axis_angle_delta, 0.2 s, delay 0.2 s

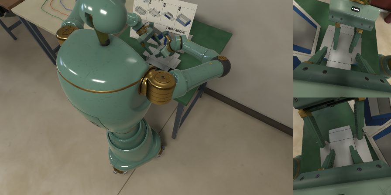R 451 14 60, 0 66 -76, 100 0 0, 46. L 454 47 84, 0 -70 -71, -100 0 0, 90. Base. Camera -255 -436 942, 38 33 -86, 57 -82 -6

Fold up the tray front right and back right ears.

right position: 0.1 -4.9 0.3; rotation: 1.00 0.00 -0.02 4.6; gripper: 8.1
left position: 0.1 -2.5 -0.3; rotation: 1.00 0.02 -0.01 2.9; gripper: 6.0
base: 0.0 0.0 0.0
